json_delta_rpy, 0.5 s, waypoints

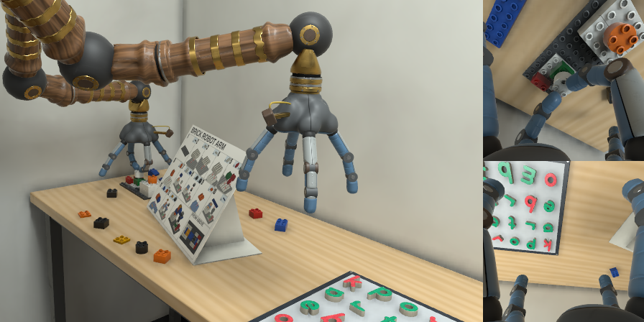R 631 26 269, 0 0 -100, 0 100 0, 195, tips 0 -110 179, 109 0 179, 0 109 179, -109 0 179. L 234 805 64, 0 0 -100, 55 -84 0, 18, tips 0 18 163, 134 0 168, -1 -19 163, -136 0 165. Base. Camera 429 -851 540, 10 96 -25, 99 -9 5

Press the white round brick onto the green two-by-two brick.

{"right": {"position": {"x": -0.2, "y": 0.0, "z": 0.0}, "thumb": {"thumb_x": 0.0, "thumb_y": 0.1, "thumb_z": 0.0}}, "left": {"position": {"x": 0.5, "y": 2.4, "z": -2.3}, "rotation": {"roll": -0.1, "pitch": 0.1, "yaw": -1.5}, "grip": 0.01, "thumb": {"thumb_x": 0.0, "thumb_y": -2.0, "thumb_z": -1.9}, "index": {"index_x": 5.6, "index_y": 0.0, "index_z": -3.9}, "middle": {"middle_x": -0.4, "middle_y": 3.8, "middle_z": -2.2}, "ring": {"ring_x": 3.0, "ring_y": 0.0, "ring_z": 2.1}}, "base": {"forward": -0.2, "left": -0.1, "turn_left": 0.0}}
